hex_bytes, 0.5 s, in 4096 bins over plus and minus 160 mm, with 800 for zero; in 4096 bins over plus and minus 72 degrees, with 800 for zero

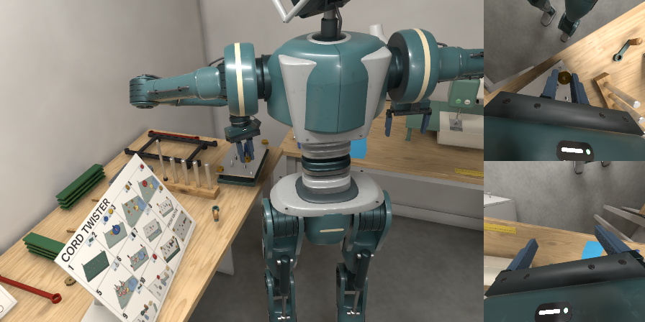R 508 703 1191, 0 100 0, -100 0 -3, 110. L -37 750 1158, 10 97 -22, -90 0 -44, 24. Base. Camera 869, -4 55 83, 100 7 0

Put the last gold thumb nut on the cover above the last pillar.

8008008008008008000007D87949818077FD7F1D07800800800
